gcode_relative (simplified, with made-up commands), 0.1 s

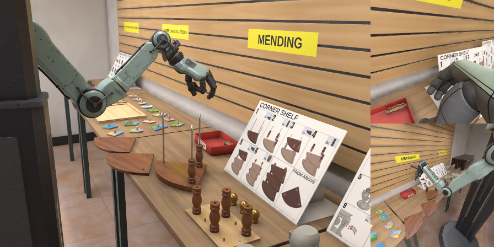R 280 -648 280, 31 -25 -92, -62 -78 1, 49, tips 19 22 149, 31 90 150, 8 90 150, -13 49 80. Base. Camera -1092 -309 576, 94 -19 -29, -19 -98 0

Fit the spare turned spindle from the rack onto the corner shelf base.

G91 G1 X0.0 Y0.0 Z0.0 A0.0 B0.0 C0.0 S49.1
M100 (base) -19.9 0.0 0.0
